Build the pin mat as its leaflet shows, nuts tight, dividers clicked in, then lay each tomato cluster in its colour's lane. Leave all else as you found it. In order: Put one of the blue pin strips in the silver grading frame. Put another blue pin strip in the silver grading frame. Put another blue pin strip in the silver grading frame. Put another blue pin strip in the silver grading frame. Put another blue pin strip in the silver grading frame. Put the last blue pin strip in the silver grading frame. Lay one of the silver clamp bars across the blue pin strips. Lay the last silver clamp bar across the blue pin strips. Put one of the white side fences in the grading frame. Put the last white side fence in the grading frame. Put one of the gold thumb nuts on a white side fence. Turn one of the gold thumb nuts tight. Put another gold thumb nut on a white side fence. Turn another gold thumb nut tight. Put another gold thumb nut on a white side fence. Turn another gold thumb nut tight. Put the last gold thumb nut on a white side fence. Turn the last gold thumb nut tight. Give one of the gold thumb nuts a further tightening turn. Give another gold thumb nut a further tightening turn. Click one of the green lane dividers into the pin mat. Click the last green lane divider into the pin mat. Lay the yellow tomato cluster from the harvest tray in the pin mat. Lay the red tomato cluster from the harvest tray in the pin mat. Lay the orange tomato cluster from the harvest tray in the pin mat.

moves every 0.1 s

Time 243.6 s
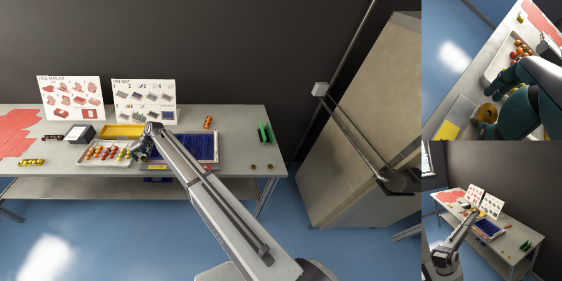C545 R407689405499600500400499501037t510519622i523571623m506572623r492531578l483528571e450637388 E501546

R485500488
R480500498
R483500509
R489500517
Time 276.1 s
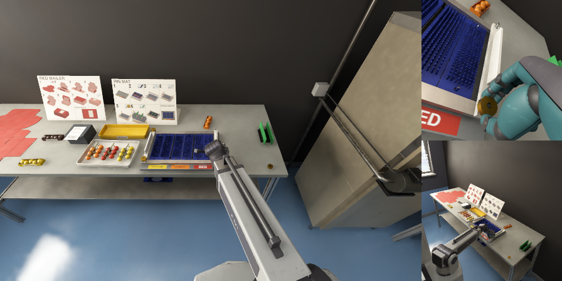C545 R508690405499600500534500594020t511530621i525565623m507566623r492529573l483528567e511636354 E501546

R501499501500521499500
hold
R502499500
hold
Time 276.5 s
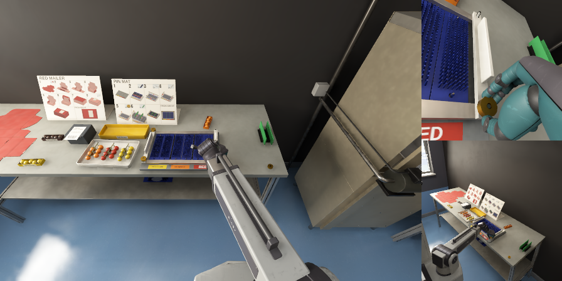C545 R508690405500600501550499586020t509530621i525564623m507565623r492529573l483528567e506637355 E501546

R502499500500503501500
R502499500500516501500
R502499500499530500500
R501499500499536500500
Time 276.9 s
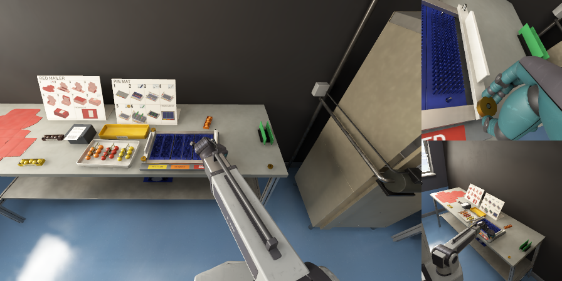C545 R509690405500600501569500573019t508530621i525564623m507564622r492529573l483528567e502637359 E501546

R500499500499535500500l501501505
R501499500499522500500m499490496
R500499501m500493497
R499499502500501500500t512520492
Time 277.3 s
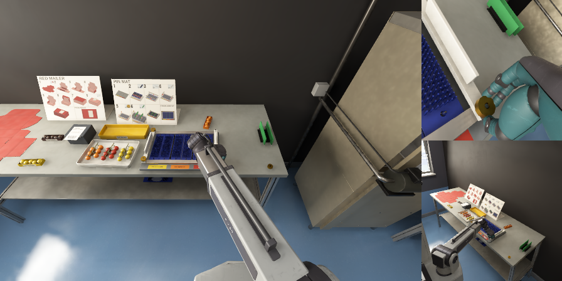C545 R509690404500600501589500546017t507531620i524564623m506561621r492529571l482528571e496637365 E501546

Rt512520493m500495498
hold
R499499502499501501500
R499499502499512501500
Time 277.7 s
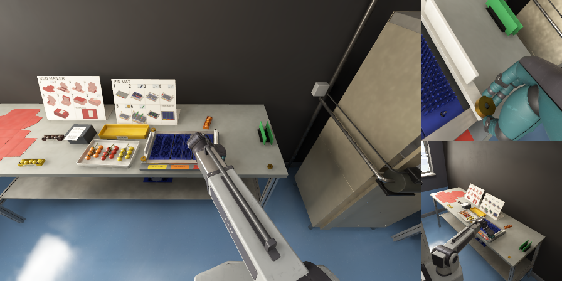C545 R509690404500600500589500545017t507531621i524564623m507562621r492529570l482528571e495637366 E501546

R499499502500523501500
R499499502500528500500
R500500502500528500500
R500500502499518501500
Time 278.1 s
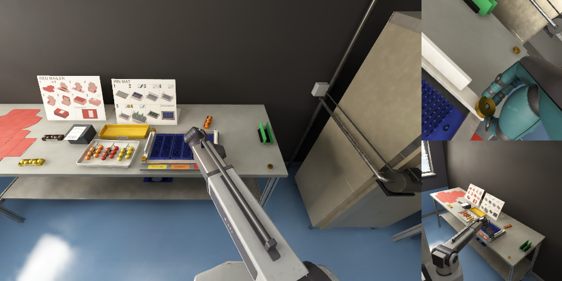C545 R509690404500600501600500508016t505532620i525564623m507563622r492529570l482528571e491637375 E501546

R500500502499506501500
R500500502
hold
Rt511514496i498490498m500495498l501500500
Rt504505499i499497499m500498499
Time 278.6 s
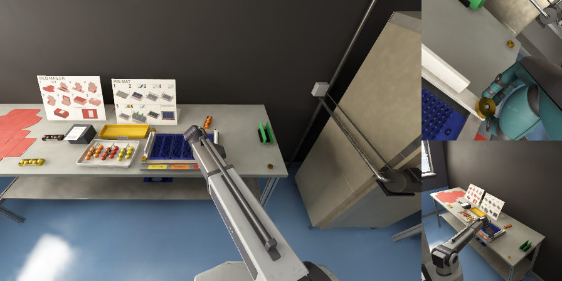C545 R509690404500600500600500502016t504532620i525563623m507563622r492529570l482528571e491637377 E501546

Rt500499500i500501500m500501500r500500501l501500500
Rr500500501l501500500
R500499502500501501500t501499500i500502500m500501500r500501500
Rt501499500r500500499l500501500
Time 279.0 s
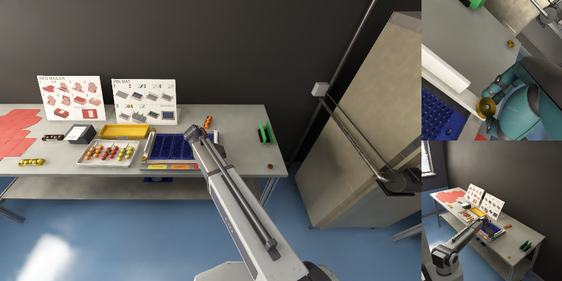C545 R509690405500600500600500502019t503531620i525565623m507565622r492529570l482528571e491637377 E501546

Rt501497500i500504500m500502500l500501500
Rt505493501i500507500m500506500r500500502l501502500
Rt509494501i499506500m500507500r500501503
Rt508497501i499502499m499504500r499502506l501502501
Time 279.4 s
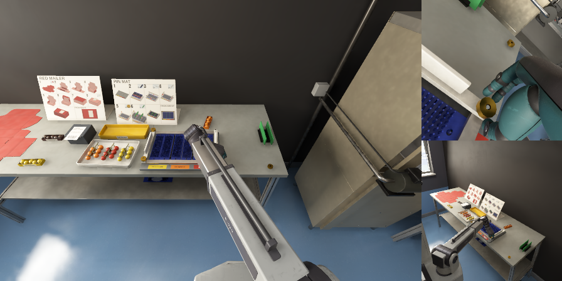C545 R508690405499600501600501501031t508525621i525571624m507571622r492529571l481529571e491637378 E501546

R501500500t506500501m499500501r499502506l501503502
R501498500t503499501i499501500m500500501r499501503
R501488500t502495500i500505500m500504500r500501503l501502500
R503477501500499500500t501495500i500505500r500500502
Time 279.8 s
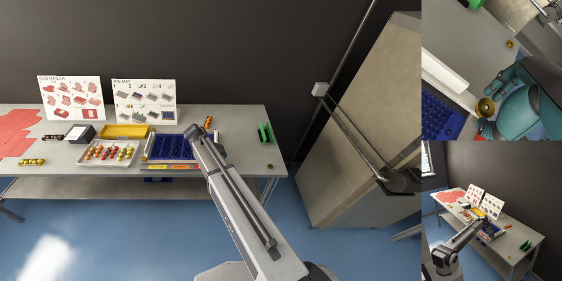C545 R508688405499600501600501501035t514523622i524573623m506572623r491531576l481532573e491635377 E501546

R512475503500493500500t501496500
R522480504500487500500l501500499
R528489505500484500500
R529496506500483500500
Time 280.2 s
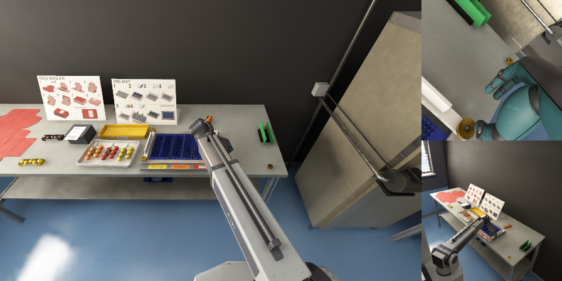C545 R515679406499600500599501515042t515519622i524576623m506576623r492531578l481532572e499628374 E501546

R529499506500482500500l501501499
R529500506500482500500
R529501505501483500500
R529501505501483500500
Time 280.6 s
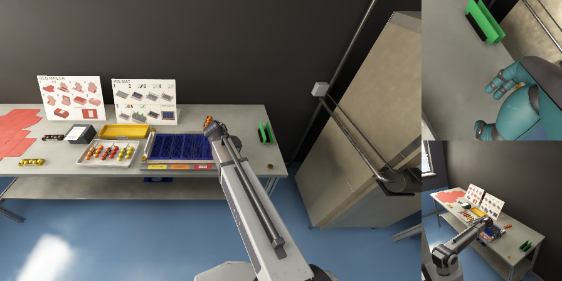C545 R529679408499600500590501544042t515519622i524576623m506576622r492531578l481532571e512627369 E501546

R529500504501482500500
R529500503501482500500
R529500501501483500500
R528501500500483500500
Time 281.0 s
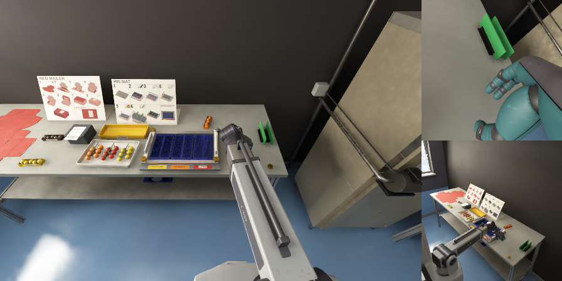C545 R541679409499600500575500566042t515519622i524576623m506576622r492531578l481532571e527627363 E501546

R528501499500482500500
R528500498500482500500
R528500496501483500500
R528500495501483500500
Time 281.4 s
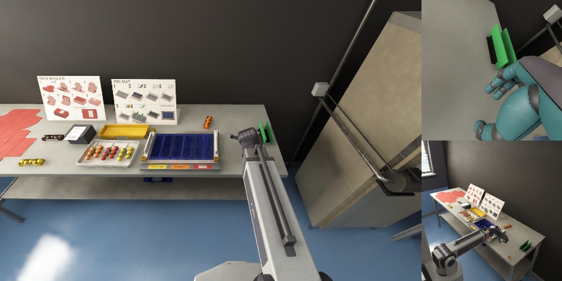C545 R553679408500600500554500584042t515519622i524576623m506576622r492531578l481532571e542627358 E501546

R528500494500483500500
R528500493500482500500
R527500492501482500500
R527500491501483500500
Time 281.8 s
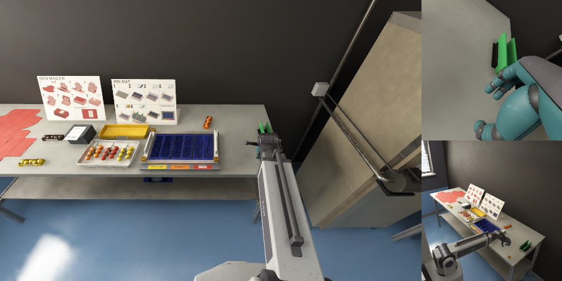C545 R565679404500600501530500596042t515519622i524576623m506576622r492531578l481532571e557627352 E501546

R527500490500483500500
R527500489500482500500
R527500489500482500500
R527501490499483500500
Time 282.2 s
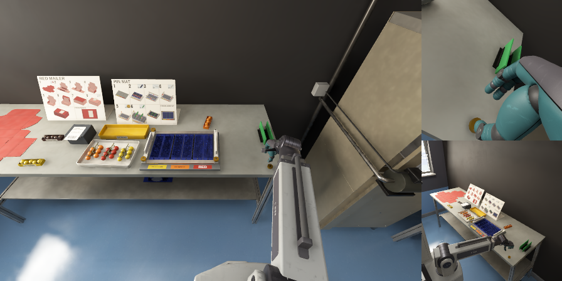C545 R575679400500600501507499600042t515519622i524576623m506576622r492531578l481532571e572627348 E501546

R527501490499483500500
R525500490500483500500
R520500492500486500500
R514500495500491500500
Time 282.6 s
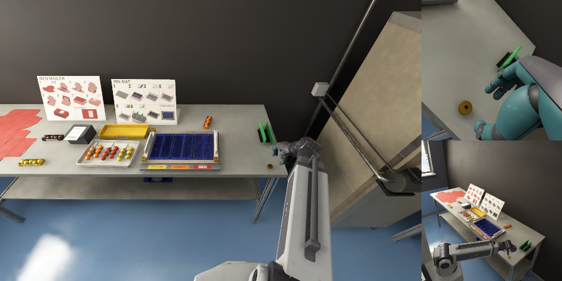C545 R587679395500600501479499598042t515519622i524576623m506576622r492531578l481532571e586628346 E501546

R507500498500496500500
hold
R501501500
hold
hold
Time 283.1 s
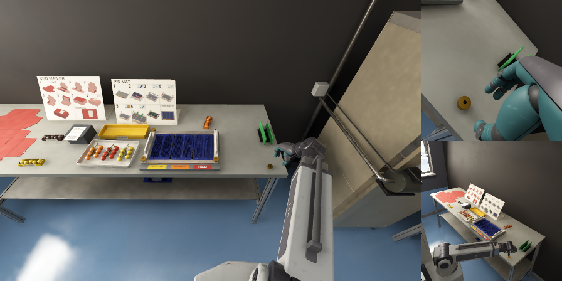C545 R589679394500600501476499597042t515519622i524576623m506576622r492531578l481532571e588628346 E501546

R500500501
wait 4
R500501501
hold
hold
hold
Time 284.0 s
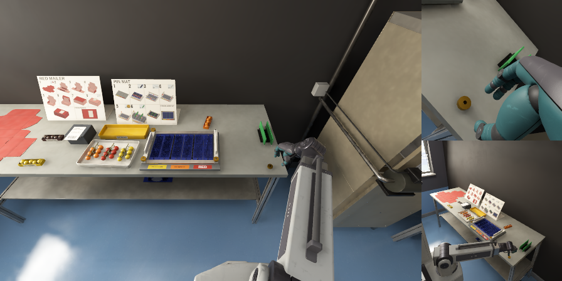C545 R589679394500600501476499597042t515519622i524576623m506576622r492531578l481532571e588628346 E501546

R496509505499499500500
R493519509
R491526513
R490528514
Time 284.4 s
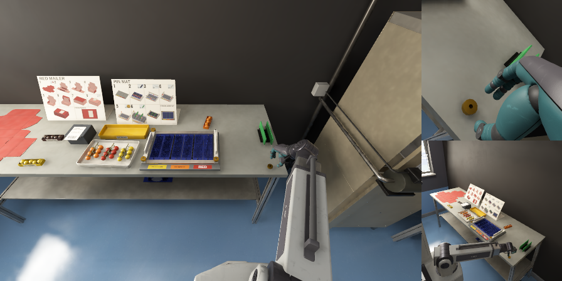C545 R586686397500600500475500597042t515519622i524576623m506576622r492531578l481532571e586633349 E501546

R492527512
R495524508
R497522504
R499520502
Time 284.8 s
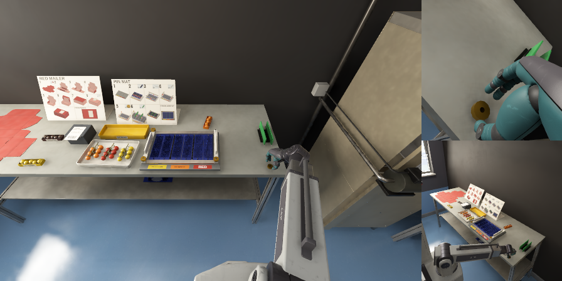C545 R584698401500600500475500597042t515519622i524576623m506576622r492531578l481532571e585643353 E501546

R500518501
R500516500
R500509500
hold
hold
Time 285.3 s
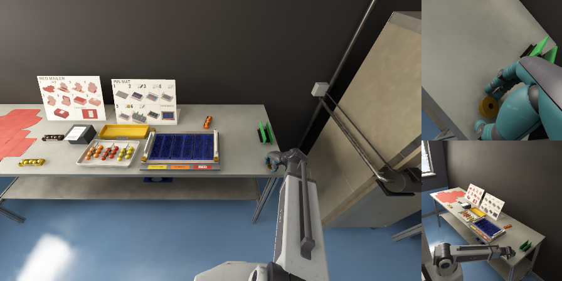C545 R583703401500600500475500597042t515519622i524576623m506576622r492531578l481532571e585647353 E501546

Rt500503500i500497500m500497500
Rt500506500i500494500m500494500
Rt500510500i500491500m500491500
R501502501t501504500i499497500m500499500l501500499
Rt502515497i499494499m500495499r500499497l501499497
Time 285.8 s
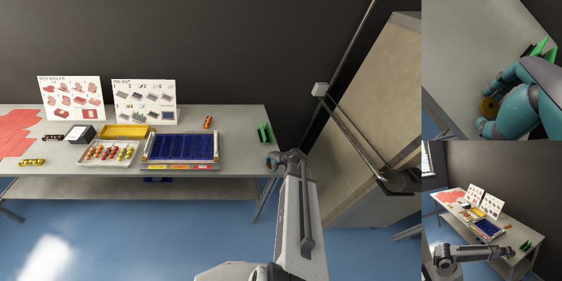C545 R583703401500600500475500597031t515523622i524569623m506569622r492531578l481532571e585647353 E501546

R500502501500500500500t503524492i498489497m500489496r500499496l502499496
R500502501t503526491i499487497m499487496r500499496
Rt502521492i499488497m499488496r500499496l502500496
Rm499488496r500499496l502500496
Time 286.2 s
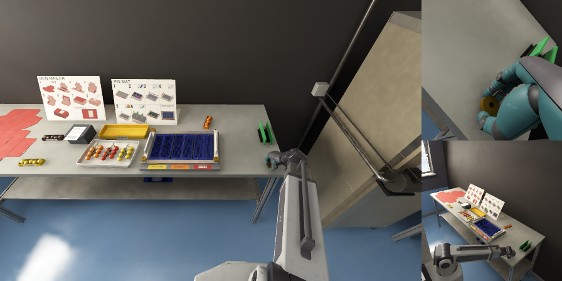C545 R583703401500600500475500597020t516531620i524566622m506567622r492530574l482531566e585648353 E501546

Ri498488497m500488496r500499496
Rt501521492m500487496r500499496l501499496
hold
Rr500499496l500499496
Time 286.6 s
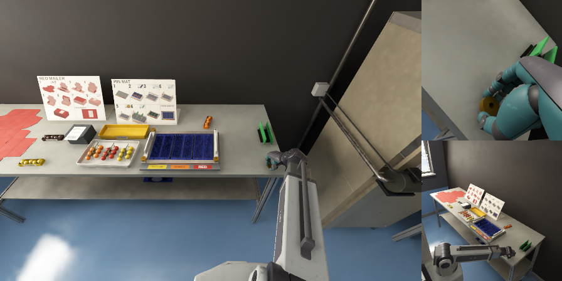C545 R583703401500600500475500597020t516531621i523565622m506567622r492529570l483530561e585648353 E501546

Rm500490496l501499503
Rt502522491l501500503
hold
Rl501500504
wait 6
R501490501
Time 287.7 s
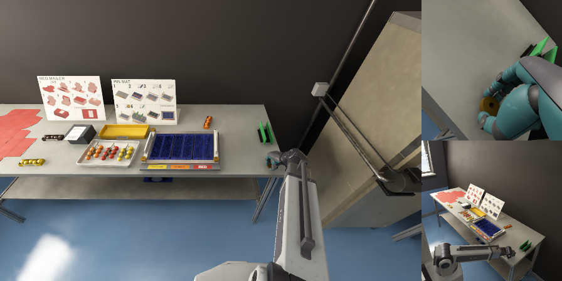C545 R583703401500600500475500597020t516531621i523565622m506567622r492528570l483529563e585648353 E501546

R501478501
R500470501
R500467501
R498466501500499500500
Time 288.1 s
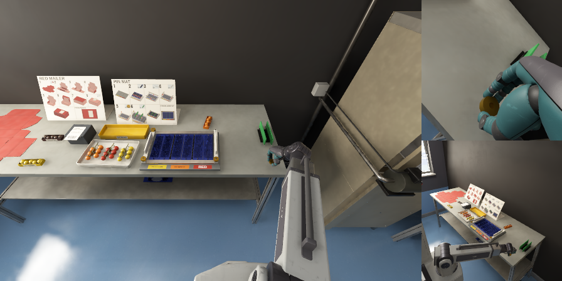C545 R583691401500600500475500597020t516531621i523565622m506567622r492528570l483529563e584638353 E501546

R495468502500497500500
R486474503500492500500
R478482504499488500500
R472491504499485500500
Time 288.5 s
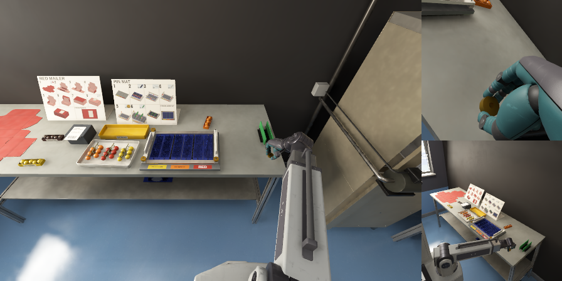C545 R578680402501600500464501593020t516531621i523565622m506567622r492528570l483529563e581628355 E501546

R470497505500483501500
R469500505500482501500
R469500505500482501500
R468500505500482501500
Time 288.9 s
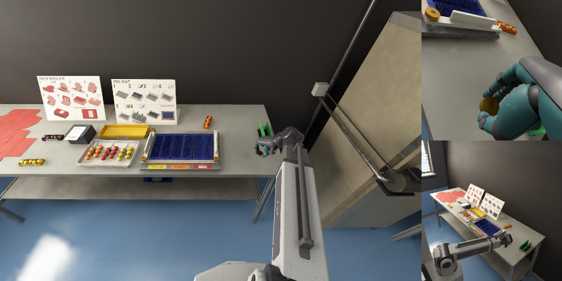C545 R564679404501600500441501581020t516531621i523565622m506567622r492528570l483529563e575627360 E501546

R469501505500483501500
R469501505500483501500
R469500504500482501500
R469500504500482501500
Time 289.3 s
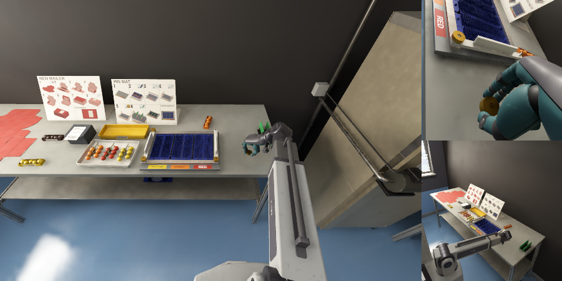C545 R550679406500600500421500562020t516531621i523565622m506567622r492528570l483529563e568628367 E501546

R469500505500483501500
R469500505500483500500
R469500505500483500500
R469500504499483501500
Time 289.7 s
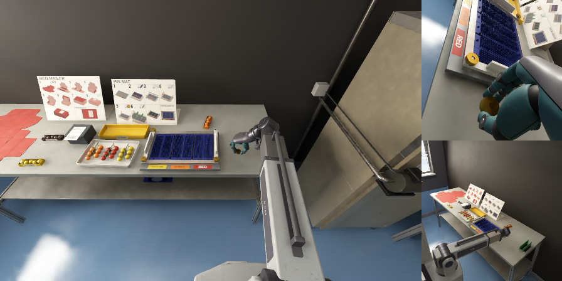C545 R536679408501600500408501539020t516531621i523565622m506567622r492528570l483529563e559628376 E501546

R471500504499483501500
R477500504500487501500
R484500503500491501500
R493500501
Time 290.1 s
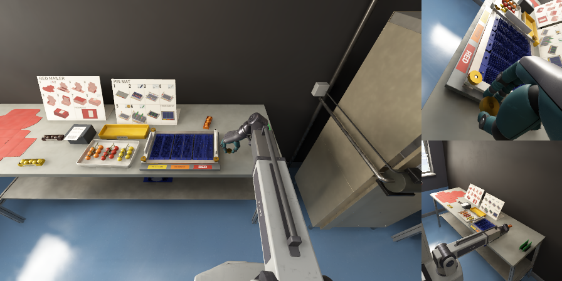C545 R525679409500600500402500519020t516531621i523565622m506567622r492528570l483529563e551628383 E501546

hold
hold
hold
hold
B503501500
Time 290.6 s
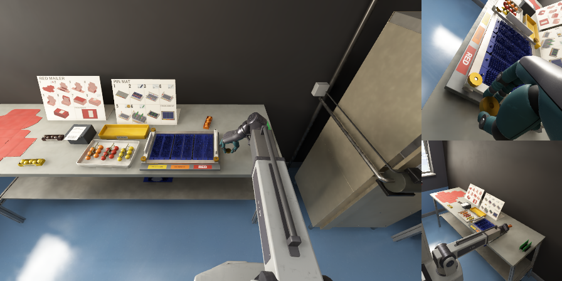C545 R525679409500600500402500519020t516531621i523565622m506567622r492528570l483529563e551628383 E501546

B511503500
B523507500
B535510500
B545513500
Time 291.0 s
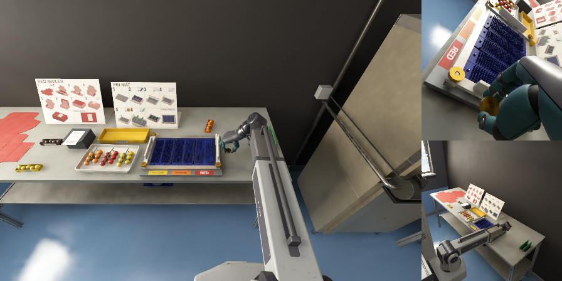C545 R525679410500600500402500519020t516531621i523565622m506567622r492528570l483529563e551628385 E501546

B552516500
B557517500
B559517500
B557517500
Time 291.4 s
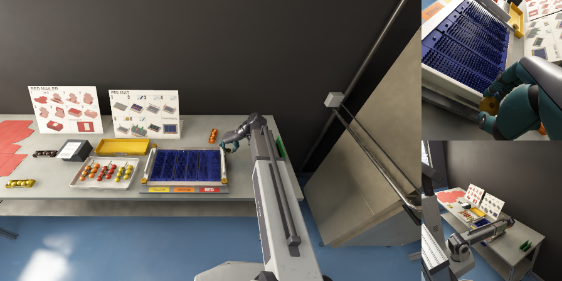C545 R525679409500600500402500519020t516531621i523565622m506567622r492528570l483529563e551628383 E501546

B553516499
B547514499
B537511500
B526508500
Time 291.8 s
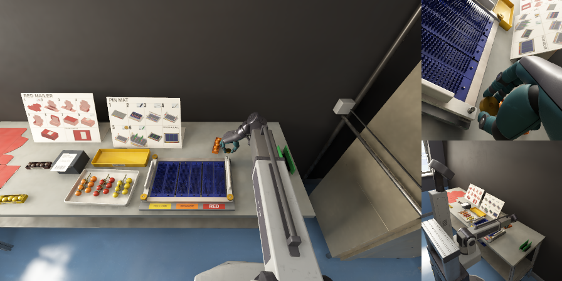C546 R525680409500600499402500519020t516531621i523565622m506567622r492528570l483529563e552628380 E501546

B514504500
hold
R501498498
hold
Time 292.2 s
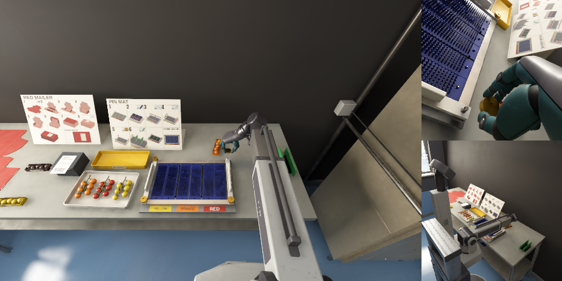C545 R524679409500600500402500519020t516531621i523565622m506567622r492528570l483529563e551628383 E501546

hold
hold
hold
R501500500
R501505501
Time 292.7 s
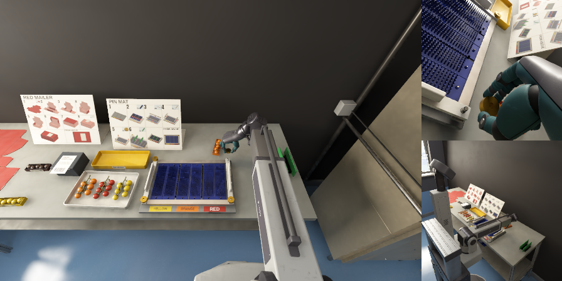C545 R525679409500600500402500519020t516531621i523565622m506567622r492528570l483529563e551628383 E501546

R502510502501500500500
R502511501
R501510500
R500506500
